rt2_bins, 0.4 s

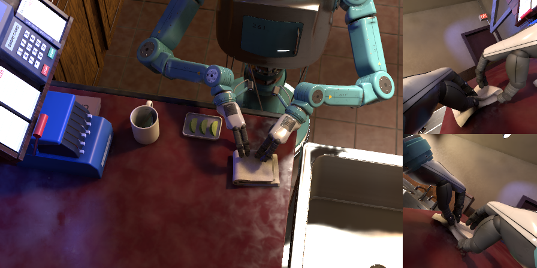R 640 -28 35, 56 35 -76, 74 20 64, 36, tips 15 21 125, 21 72 125, 4 72 125. L 651 21 36, 48 -45 -75, -80 12 -58, 0, tips 16 -37 125, 22 -51 126, 2 -50 125. Camera 1523 4 1612, -50 -9 -86, -17 99 0

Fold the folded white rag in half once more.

0 128 128 128 128 128 128 160 128 128 128 128 128 128 128 128 128 130 128 130 128 128 128 212 124 162 142 130 99 137 127 109 133
